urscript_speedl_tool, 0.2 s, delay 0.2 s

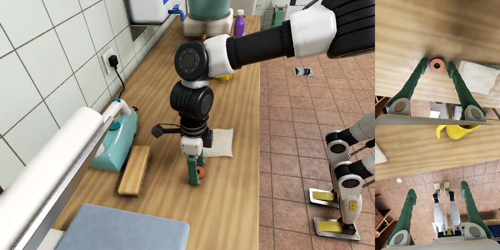R 279 347 823, 0 100 0, 22 0 97, 124. L -11 551 429, 0 100 0, 22 0 98, 56. Camera 567, -4 66 75, 100 7 0

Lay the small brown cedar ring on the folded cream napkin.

speedl(in_tool([0.000, 0.000, 0.000, 0.00, 0.00, 0.00]), a=5) # right
rq_move(0) # right
speedl(in_tool([-0.001, -0.002, 0.000, 0.01, 0.01, 0.00]), a=5) # left
rq_move(159) # left
